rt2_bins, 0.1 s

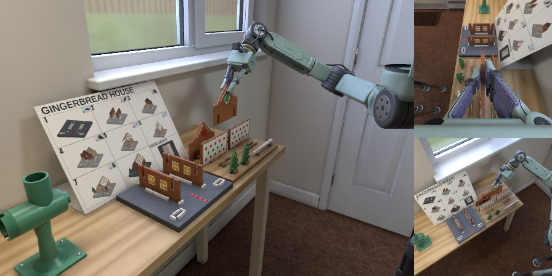R 731 92 247, -5 73 -69, 100 6 0, 8. Base. Camera 154 910 475, 59 -72 -38, -77 -63 0

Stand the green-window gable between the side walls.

0 130 148 127 128 128 128 239 128 128 128
